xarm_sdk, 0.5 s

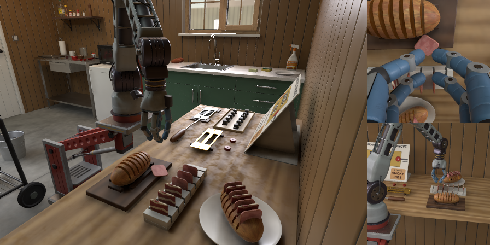R 670 -317 145, 0 0 -100, 0 100 0, 8, tips 18 -12 147, 18 12 146, -18 12 147, -18 -13 146. Camera 1030 -850 446, -42 83 -37, 89 45 1
arm.set_servo_cartesian([669.7, -317.4, 144.8, -179.9, -0.1, 180.0])
arm.set_gripper_position(56)
arm.move_thumb(18.4, -12.0, 146.5)
arm.move_index(18.4, 12.3, 146.4)
arm.move_middle(-18.4, 11.9, 146.6)
arm.move_ring(-18.4, -12.5, 146.4)

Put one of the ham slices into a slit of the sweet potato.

arm.set_servo_cartesian([762.7, -306.8, 124.0, -180.0, 0.0, 180.0])
arm.move_thumb(18.4, -12.2, 146.6)
arm.move_index(18.4, 12.7, 146.6)
arm.move_middle(-18.4, 12.1, 146.6)
arm.move_ring(-18.4, -12.8, 146.4)
